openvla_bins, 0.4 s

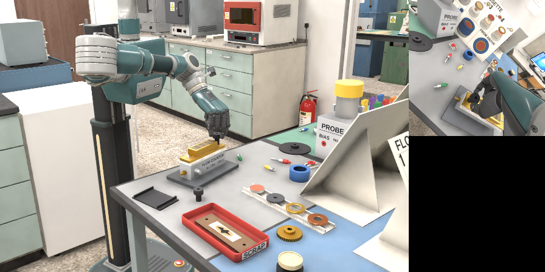R 38 -7 1225, 2 94 34, 76 20 -61, 11, tips 12 29 125, 17 65 125, 6 44 70, -9 41 62, -22 40 56. Base. Camera 524, -2 -94 -34

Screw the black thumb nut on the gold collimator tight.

128 128 128 128 128 128 47 126 116 130 126 140 130 128 128 128 128 128 128 128 128 128 128 128 128
